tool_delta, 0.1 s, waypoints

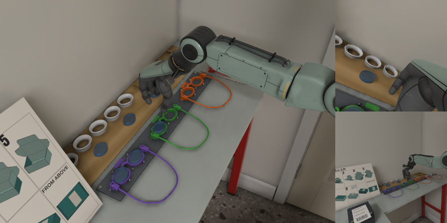R -35 630 750, 0 100 -1, -77 1 64, 23, tips 20 27 149, 20 85 150, 8 52 89, -14 48 79. Base. Camera 1428, 0 66 75, 100 0 0

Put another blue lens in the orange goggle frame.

R451548498499500495499t500500500i500501500m500500500r500500499 B500500500
